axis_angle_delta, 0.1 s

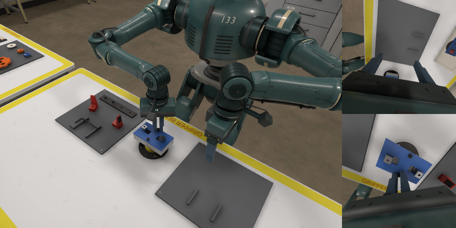R 402 -4 880, 0 1 -100, 65 -76 0, 9. L 429 226 982, 1 0 -100, 100 0 1, 85. Base. Camera 825 345 1459, -60 -42 -68, -59 80 3

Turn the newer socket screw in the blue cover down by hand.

right rotation: 0.00 0.00 -1.00 20.0; gripper: 0.7
left position: 0.0 0.0 0.0
base: 0.0 0.0 0.0
